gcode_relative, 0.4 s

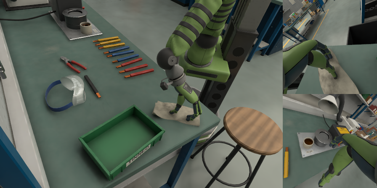R 681 34 216, 0 0 -100, 100 0 0, 118, tips 15 -28 141, 23 110 144, 6 110 144. L 151 716 17, 3 -1 -100, 99 -17 3, 55, tips 15 -6 146, 23 -76 144, 6 -76 144. Camera 251 1271 599, 9 -73 -68, -97 -20 9

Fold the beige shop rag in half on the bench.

T2 G91 G1 X-7.1 Y7.4 Z-0.7 A0.2 B0.0 C-16.0 S54.7
